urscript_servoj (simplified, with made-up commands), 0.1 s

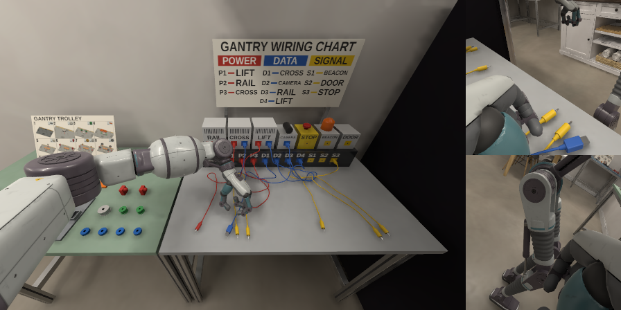R joints 77 138 -121 134 121 -48 -131, -24 -471 12, -4 0 -100, 2 100 0, 12, tips 24 36 133, 26 81 136, 8 54 93. L joints 98 28 -94 85 124 -81 -55, 580 -1 37, -43 20 -88, 42 91 0, 14, tips 24 -34 133, 26 -83 135, 9 -54 93. Torso joints 478. Base. Head 0 37. Camera 204 0 604, 80 0 -60, 0 -100 0
right: servoj([1.3478, 2.4043, -2.1096, 2.3319, 2.1188, -0.8421, -2.2829])
right: rq_move(230)
right: set_thumb([0.024, 0.036, 0.133])
right: set_index([0.026, 0.081, 0.136])
right: set_middle([0.008, 0.054, 0.093])
left: servoj([1.7189, 0.4831, -1.6343, 1.4794, 2.1576, -1.4077, -0.9652])
left: rq_move(225)
left: set_thumb([0.024, -0.034, 0.133])
left: set_index([0.026, -0.083, 0.135])
left: set_middle([0.009, -0.054, 0.093])
set_torso([0.478])
set_base([0.000, 0.000, 0.0000])
set_head([-0.0001, 0.6471])

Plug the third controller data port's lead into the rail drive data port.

right: servoj([1.3478, 2.4055, -2.1106, 2.3324, 2.1182, -0.8417, -2.2840])
right: set_thumb([0.024, 0.035, 0.133])
right: set_index([0.026, 0.080, 0.135])
right: set_middle([0.008, 0.055, 0.093])
left: servoj([1.7382, 0.5092, -1.6438, 1.5435, 2.1228, -1.3856, -0.9240])
left: rq_move(209)
left: set_thumb([0.024, -0.027, 0.133])
left: set_index([0.025, -0.089, 0.135])
set_base([0.000, 0.000, 0.0002])
set_head([-0.0029, 0.6471])
